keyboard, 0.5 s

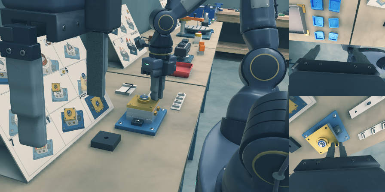R 61 326 843, 1 100 -2, 66 0 75, 14. L -65 119 268, 0 100 0, 28 0 96, 110. Base. Camera 402, 2 36 93, 100 -7 0

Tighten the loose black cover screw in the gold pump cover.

R> a1 w1 q58
